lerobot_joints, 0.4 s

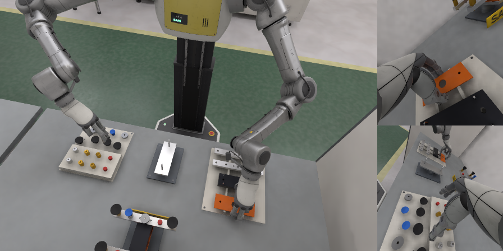R joints 33 71 -50 116 85 -46 -26, 541 -288 133, 0 0 -100, 37 93 0, 104, tips 9 -10 133, 26 112 135, 6 113 135, -11 43 72. L joints 25 43 -45 91 19 -54 51, 672 304 25, 2 0 -100, -100 0 -2, 52, tips 13 -17 134, 26 -84 135, 7 -85 135, -11 -43 70. Torso joints 890. Base. Camera 968 138 860, -59 -8 -80, -20 98 5
{"right_j1.pos": 32.5, "right_j2.pos": 70.8, "right_j3.pos": -49.7, "right_j4.pos": 116.0, "right_j5.pos": 85.4, "right_j6.pos": -46.3, "right_j7.pos": -26.4, "right_grip.pos": 100, "right_thumb_x.pos": 8.7, "right_thumb_y.pos": -10.1, "right_thumb_z.pos": 133.0, "right_index_x.pos": 25.9, "right_index_y.pos": 112.2, "right_index_z.pos": 134.9, "right_middle_x.pos": 6.5, "right_middle_y.pos": 112.8, "right_middle_z.pos": 135.3, "right_ring_x.pos": -11.1, "right_ring_y.pos": 43.3, "right_ring_z.pos": 71.9, "left_j1.pos": 25.4, "left_j2.pos": 42.6, "left_j3.pos": -44.9, "left_j4.pos": 91.5, "left_j5.pos": 18.9, "left_j6.pos": -54.3, "left_j7.pos": 51.5, "left_grip.pos": 50, "left_thumb_x.pos": 13.0, "left_thumb_y.pos": -16.7, "left_thumb_z.pos": 133.8, "left_index_x.pos": 25.6, "left_index_y.pos": -84.4, "left_index_z.pos": 135.3, "left_middle_x.pos": 6.7, "left_middle_y.pos": -84.6, "left_middle_z.pos": 135.4, "left_ring_x.pos": -11.0, "left_ring_y.pos": -43.4, "left_ring_z.pos": 69.8, "t1.pos": 890.3, "forward.pos": 0.0, "left.pos": 0.0, "turn_left.pos": 0.0}

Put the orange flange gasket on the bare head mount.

{"right_j1.pos": 32.5, "right_j2.pos": 70.8, "right_j3.pos": -49.7, "right_j4.pos": 116.0, "right_j5.pos": 85.4, "right_j6.pos": -46.3, "right_j7.pos": -26.4, "right_grip.pos": 100, "right_thumb_x.pos": 8.8, "right_thumb_y.pos": -9.9, "right_thumb_z.pos": 133.1, "right_index_x.pos": 25.9, "right_index_y.pos": 112.2, "right_index_z.pos": 134.9, "right_middle_x.pos": 6.5, "right_middle_y.pos": 112.7, "right_middle_z.pos": 135.4, "right_ring_x.pos": -11.2, "right_ring_y.pos": 43.3, "right_ring_z.pos": 71.8, "left_j1.pos": 25.4, "left_j2.pos": 42.8, "left_j3.pos": -44.9, "left_j4.pos": 91.8, "left_j5.pos": 19.0, "left_j6.pos": -54.5, "left_j7.pos": 51.5, "left_grip.pos": 35, "left_thumb_x.pos": 14.1, "left_thumb_y.pos": -37.3, "left_thumb_z.pos": 129.7, "left_index_x.pos": 24.6, "left_index_y.pos": -73.4, "left_index_z.pos": 134.3, "left_middle_x.pos": 6.8, "left_middle_y.pos": -72.6, "left_middle_z.pos": 132.4, "left_ring_x.pos": -11.0, "left_ring_y.pos": -43.4, "left_ring_z.pos": 65.8, "t1.pos": 890.3, "forward.pos": 0.0, "left.pos": 0.1, "turn_left.pos": 0.0}
